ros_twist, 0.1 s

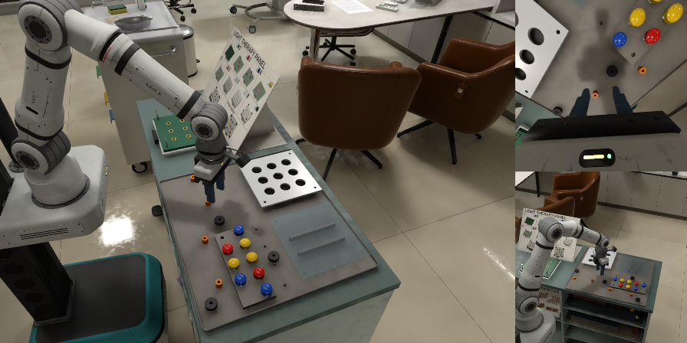R 508 -217 90, 0 0 -100, -59 -81 0, 42. Base. Camera 452 -918 781, 18 73 -66, 97 -22 1

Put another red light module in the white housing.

twist: {linear: {x: 0.013, y: -0.236, z: -0.020}, angular: {x: 0.00, y: 0.00, z: 0.00}}
gripper: {position: 0.042}
cmd_vel: {linear: {x: 0.000, y: 0.000}, angular: {z: 0.00}}
